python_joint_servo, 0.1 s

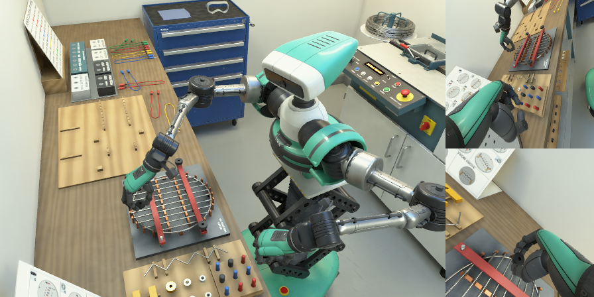R joints 108 8 -95 67 68 -69 59, 644 60 100, 1 0 -100, 99 10 1, 22, tips 15 27 124, 24 62 125, 7 65 125, -10 43 56, -22 42 51. L joints 75 112 -54 112 129 -71 -46, 370 421 163, 1 0 -100, -68 73 -1, 5, tips 18 -32 106, 18 -61 108, 6 -44 74, -10 -41 66, -22 -39 59. Torso joints 214. Base. Camera 689 890 965, -28 -73 -63, -94 35 1
right.servo_j([1.881, 0.137, -1.653, 1.174, 1.181, -1.200, 1.036])
right.gripper.move(0.022)
right.move_thumb(0.015, 0.027, 0.124)
right.move_index(0.024, 0.062, 0.125)
right.move_middle(0.007, 0.065, 0.125)
right.move_ring(-0.010, 0.043, 0.056)
right.move_little(-0.022, 0.042, 0.051)
left.servo_j([1.302, 1.953, -0.938, 1.951, 2.258, -1.248, -0.800])
left.gripper.move(0.005)
left.move_thumb(0.018, -0.032, 0.106)
left.move_index(0.018, -0.061, 0.108)
left.move_middle(0.006, -0.044, 0.074)
left.move_ring(-0.010, -0.041, 0.066)
left.move_little(-0.022, -0.039, 0.059)
torso.move(0.214)
base.move(0.000, 0.000, 0.000)

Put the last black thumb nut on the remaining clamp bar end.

right.servo_j([1.878, 0.007, -1.657, 1.107, 1.175, -1.212, 1.082])
right.gripper.move(0.007)
right.move_thumb(0.017, 0.039, 0.121)
right.move_index(0.023, 0.056, 0.124)
right.move_middle(0.006, 0.060, 0.123)
right.move_ring(-0.010, 0.042, 0.057)
right.move_little(-0.021, 0.042, 0.051)
left.servo_j([1.303, 1.953, -0.938, 1.951, 2.259, -1.248, -0.800])
left.gripper.move(0.006)
left.move_middle(0.006, -0.043, 0.074)
left.move_ring(-0.010, -0.040, 0.065)
left.move_little(-0.021, -0.040, 0.058)
